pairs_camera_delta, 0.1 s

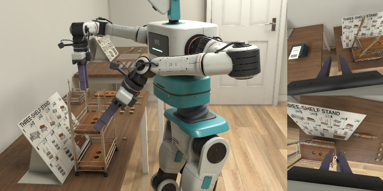R -271 -41 1468, 4 95 31, 11 -31 94, 28. L -149 99 1092, -61 73 30, 10 -31 95, 32. Base. Camera 729, -4 -95 -31

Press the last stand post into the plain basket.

R: position x=-1 y=-39 z=-12 rotation rx=+0.1 ry=-0.1 rz=+0.0 | L: position x=+0 y=+0 z=+0 | base forward=+0 left=+0 turn_left=+0.0
